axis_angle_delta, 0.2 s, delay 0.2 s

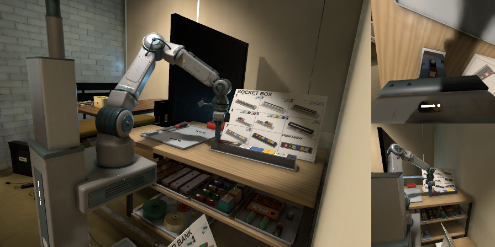R 422 -241 58, 0 1 -100, 89 45 1, 15. Base. Camera -367 -729 323, 74 64 -22, 66 -75 5

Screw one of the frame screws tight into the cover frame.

position: -0.1 0.0 -0.1; rotation: 0.00 -0.01 1.00 32.6
base: 0.0 0.0 0.0
